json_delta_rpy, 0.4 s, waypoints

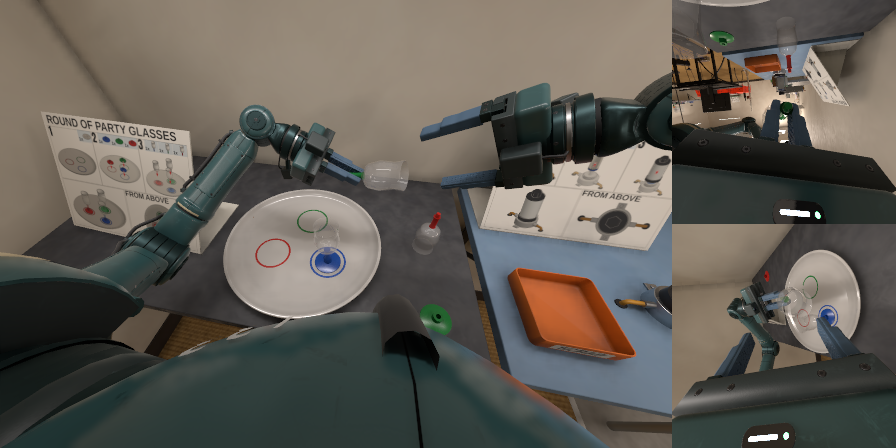R 430 -69 308, 27 80 -54, 5 -57 -82, 88. L 484 66 215, 1 -92 -40, 95 -12 30, 12. Base. Camera 105 18 501, 64 15 -76, 23 -97 0

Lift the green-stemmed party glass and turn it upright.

{"right": {"position": {"x": 0.0, "y": 0.0, "z": -0.1}}, "left": {"position": {"x": -23.9, "y": -13.3, "z": 9.2}, "rotation": {"roll": -7.9, "pitch": 10.8, "yaw": 5.1}, "grip": 0.00}, "base": {"forward": -0.7, "left": 0.2, "turn_left": 0.0}}
